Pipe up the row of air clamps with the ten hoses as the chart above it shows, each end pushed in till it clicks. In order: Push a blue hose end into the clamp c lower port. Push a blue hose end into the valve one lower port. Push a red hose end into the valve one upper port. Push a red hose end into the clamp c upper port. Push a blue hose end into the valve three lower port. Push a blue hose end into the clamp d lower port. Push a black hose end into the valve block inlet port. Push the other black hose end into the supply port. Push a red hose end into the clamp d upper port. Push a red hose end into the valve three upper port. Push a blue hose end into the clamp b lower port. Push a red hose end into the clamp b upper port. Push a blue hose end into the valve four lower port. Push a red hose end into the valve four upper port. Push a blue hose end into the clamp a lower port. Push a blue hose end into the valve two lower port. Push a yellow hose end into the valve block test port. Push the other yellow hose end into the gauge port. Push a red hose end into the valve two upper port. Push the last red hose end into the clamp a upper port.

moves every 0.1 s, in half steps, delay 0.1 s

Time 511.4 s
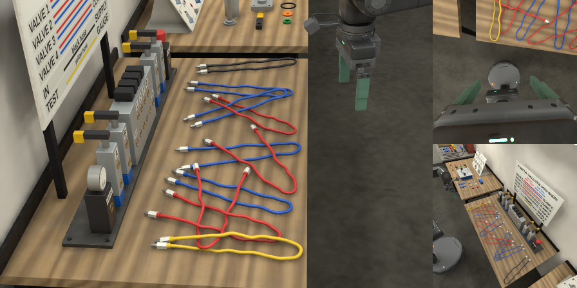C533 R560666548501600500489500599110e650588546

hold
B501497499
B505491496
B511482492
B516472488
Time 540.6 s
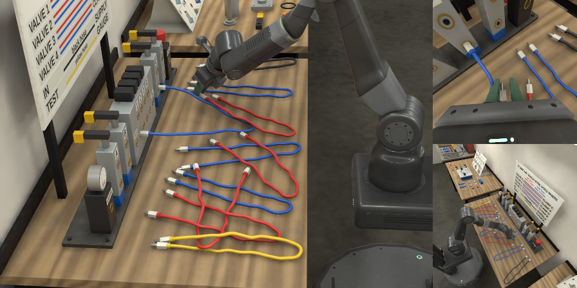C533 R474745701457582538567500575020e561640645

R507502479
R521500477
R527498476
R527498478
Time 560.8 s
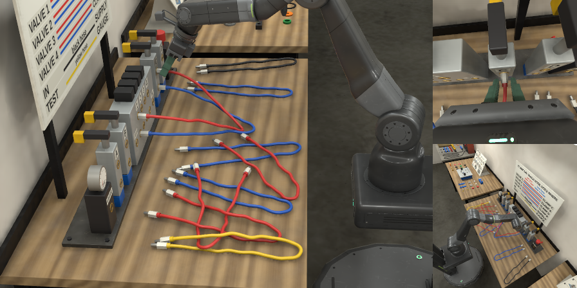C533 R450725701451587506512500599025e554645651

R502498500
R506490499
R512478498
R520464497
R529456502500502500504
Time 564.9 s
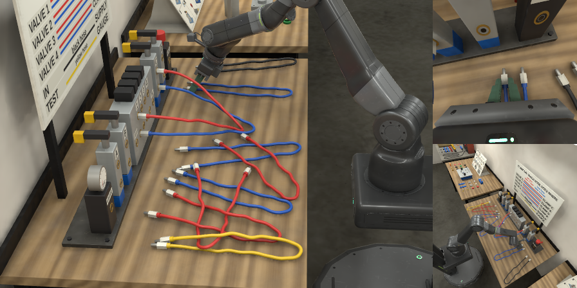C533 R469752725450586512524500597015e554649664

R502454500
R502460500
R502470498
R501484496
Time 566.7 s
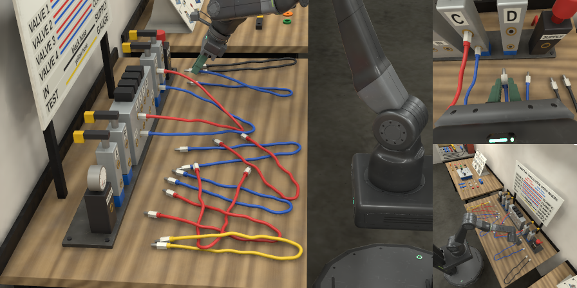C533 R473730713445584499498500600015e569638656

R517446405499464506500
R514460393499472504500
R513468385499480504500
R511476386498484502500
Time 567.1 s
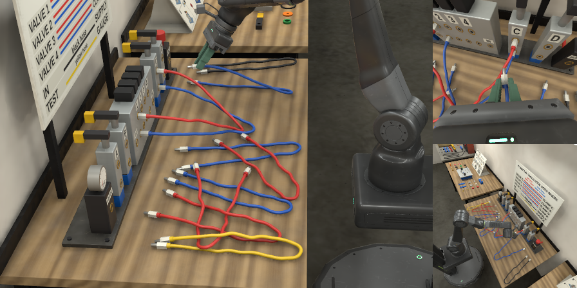C533 R476720695443581487476499597015e576634649

R511480386498488502500
R507480386498490502500
R503478387498494502500
R484480393498504502500
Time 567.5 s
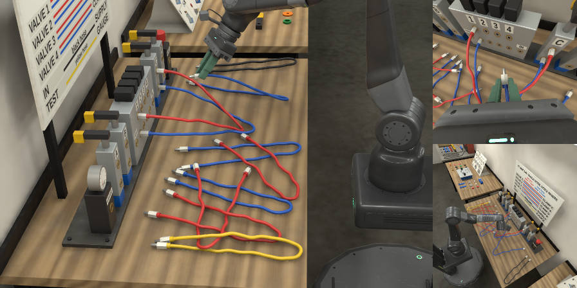C533 R478715668443580480467500594015e587629637

R461486406498518502500
R438496444500536500500
R423508484500548498500
R420526507499552496500
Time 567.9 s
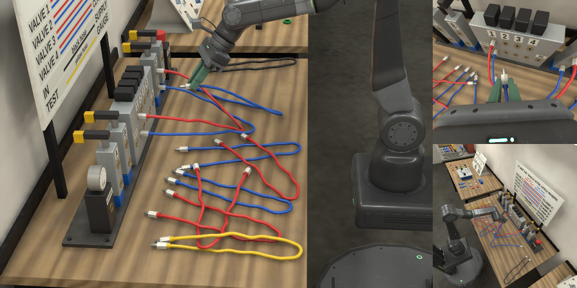C533 R468713652441580491485500599015e583630632

R431546513499548494500
R463572511501530492500
R493594509500510488500
R493586509498502488500
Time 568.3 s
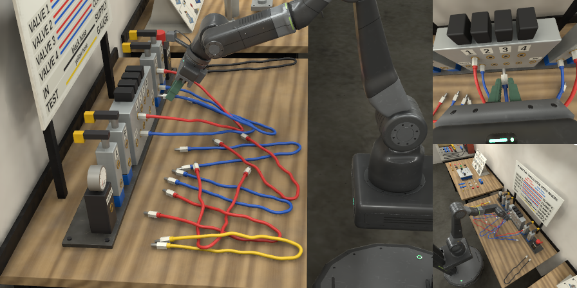C533 R456726654445583507512500599015e568635631

R479564509499500490500
R475536507499500494500
R478516505
R488502504
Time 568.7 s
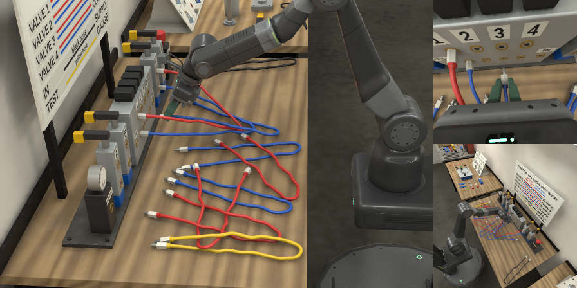C533 R452738655451587506512500599015e558640632

R496498501
hold
hold
hold
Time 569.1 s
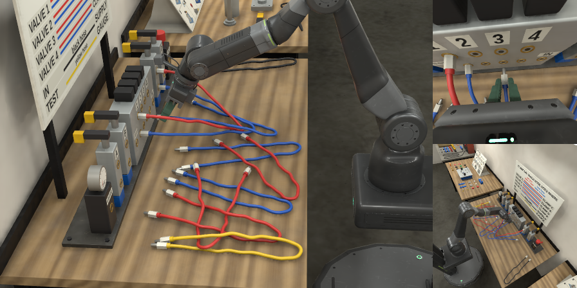C533 R451738655450587506512500599015e557640632

hold
hold
R496498501
R490498503
R488498504
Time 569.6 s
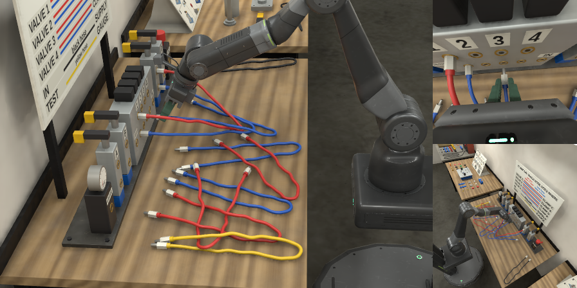C533 R450738656451587506512500599015e557641632

R490498501
R488498502
R486500502
R484500502
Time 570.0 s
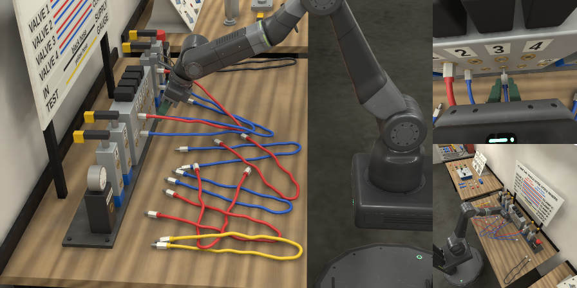C533 R447738656451587506512500599015e554642633

R484498500
R480496501500502502500
R474496501
R476496501
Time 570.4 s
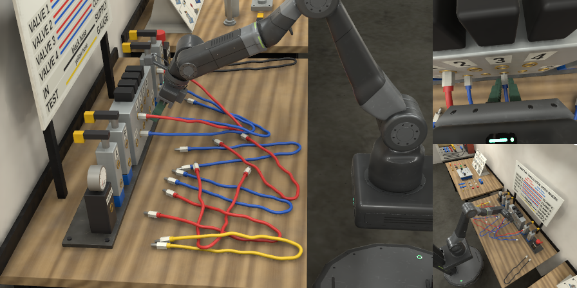C533 R444738656452587507513500599015e551644633

R478496501
hold
hold
R488496500
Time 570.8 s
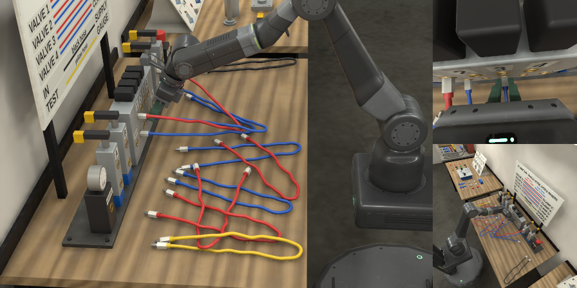C533 R442738656452587507513500599015e550645633

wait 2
R494496501
R502496500
hold
R502496500500500502514
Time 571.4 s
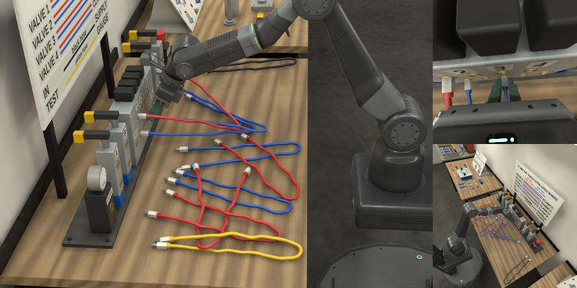C533 R442738656451587507513500599015e551644633

R502496500500500502510
hold
hold
hold
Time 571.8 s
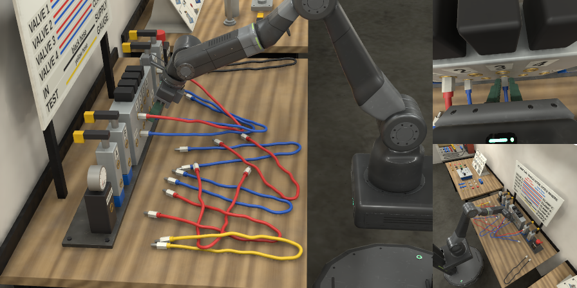C533 R442738656450586507513500599028e551644633

R502498500
R502496500
R508486499
R514472498
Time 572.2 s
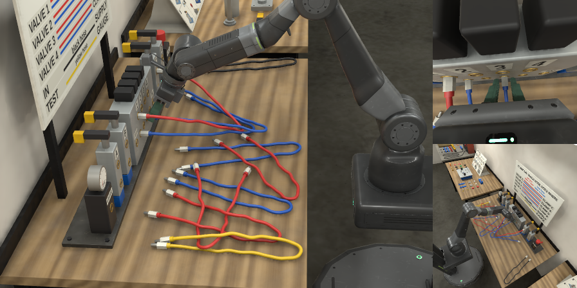C533 R443737656450586507513500599025e552644633

R522454499
R527442506500502500504
R532430530500512500500
R536428556500522498500
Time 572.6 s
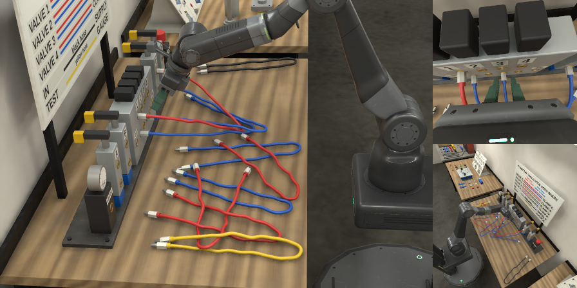C533 R448725659450586508516500599025e560639633

R537442582500530498500
R537460598500536500497
R538480604500540500500
R538496604500540500500
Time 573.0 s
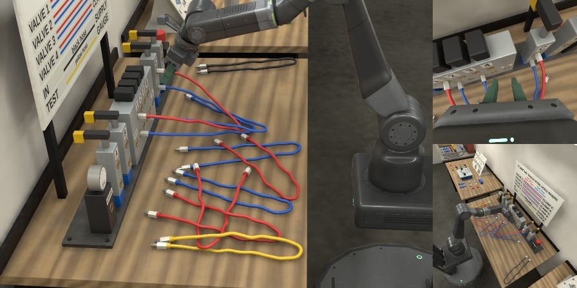C533 R455716678454587520541500591029e565637637

R540514606500540498500
R542530603500538498500
R540548589500534500500
R534560572502528500500
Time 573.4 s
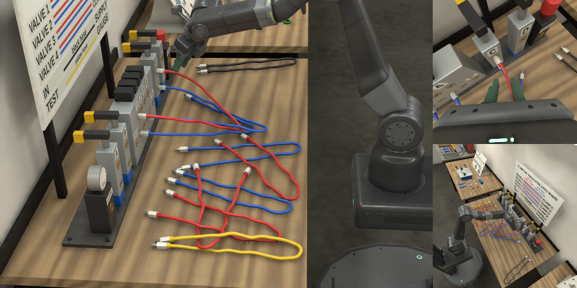C533 R463722700462587531564501577026e563638643

R525562553502522500500
R517556538500516500500
R516546526500510500500
R510528515502506500500
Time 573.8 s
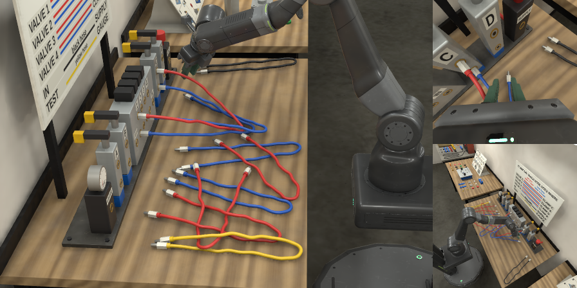C533 R467734710466587535573501568026e559641648

R506512503
R504502499
hold
hold
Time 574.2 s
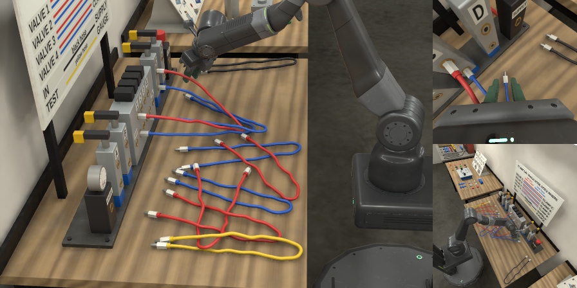C533 R468736710467587537574500567026e558642648

hold
R498508502
R497522504
R497540504
R499552504502500502500
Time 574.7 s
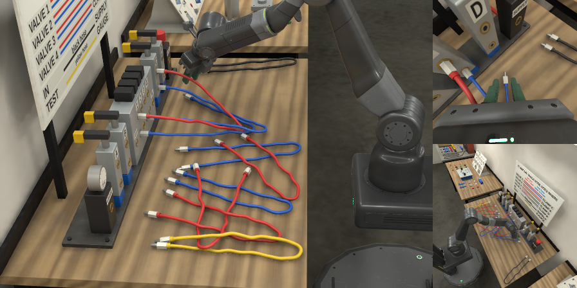C533 R467739711467587537574500567026e555644649

R498556502
R496552503
R498540500
R500528500500498500500
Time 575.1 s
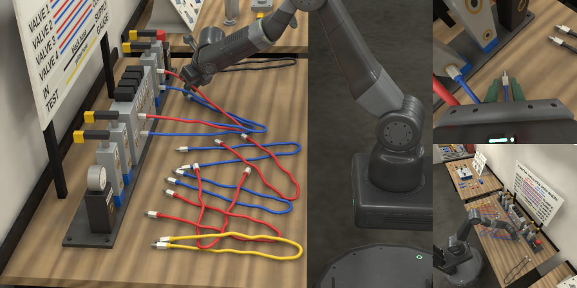C533 R466751712466586537574500567026e550647651

R502516500
hold
R504504499
R504504499502500498474
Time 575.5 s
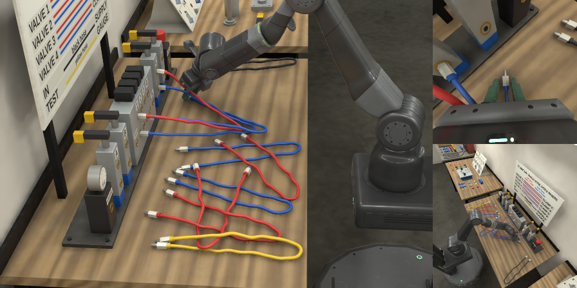C533 R466753711465586536573501568026e550648652

hold
hold
hold
hold
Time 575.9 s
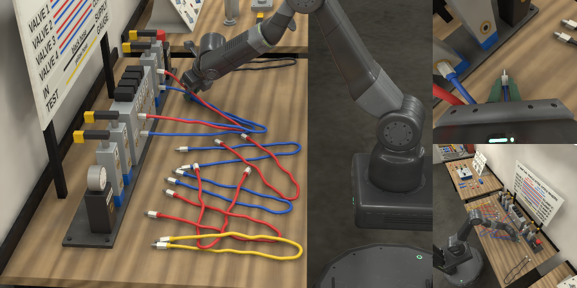C533 R466753711465586537573501568014e550648652

hold
R502502502
R502492502
R502478500
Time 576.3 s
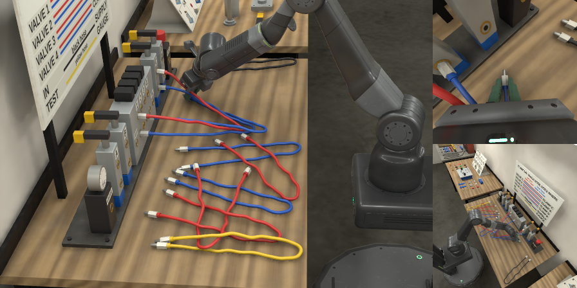C533 R466753711465586537573501568014e550648652

R502462500
R502454500
R502458500
R500468500
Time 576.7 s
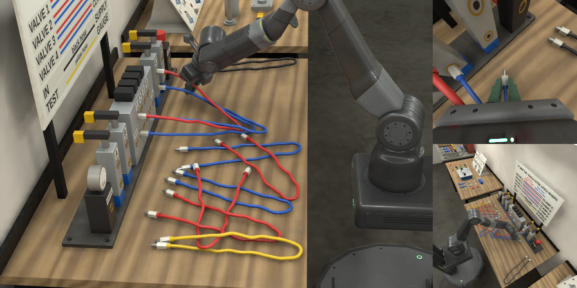C533 R467745711466586537573500568014e554645650

R500480500
hold
R502496500
hold
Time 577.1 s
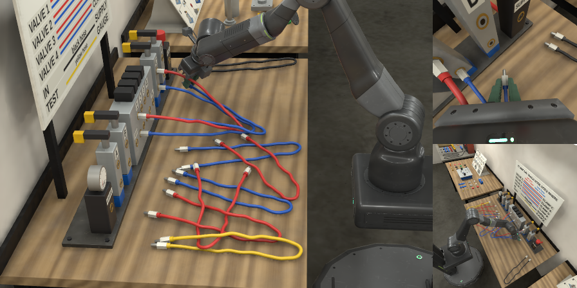C533 R466742712466586537573500568014e554644650

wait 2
R500496502500494500500
R499492506500486502500
R498490512500476502500
R496488517500468500500
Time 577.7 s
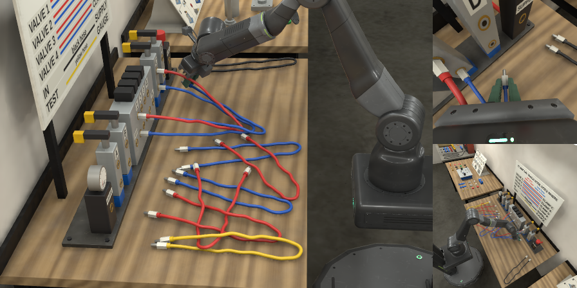C533 R466742712464586535570500572014e555644650

R497484523500458498500
R499482524500450500500
R497482525500448500500
R493484523500448500500
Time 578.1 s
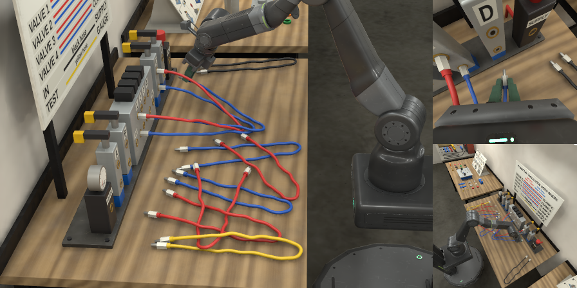C533 R465739718454586521542500591013e557644657

R481490521500456500500
R472496518500466500500
R471500510500480500500
R478502503
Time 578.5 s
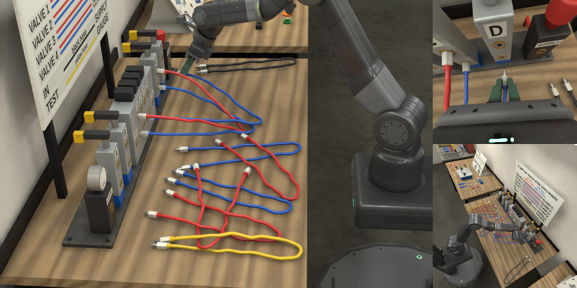C533 R460737722450586507514500599013e554649663

R488502500
hold
R500498500
hold
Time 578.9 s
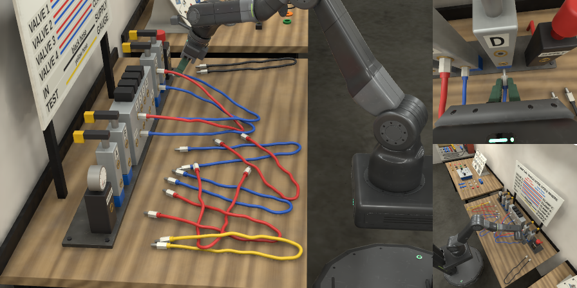C533 R458738723450586506513500599013e552650663

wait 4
R496494499499498494500
R490492499500498488500
R490492499500500484500
R492494499498500486500
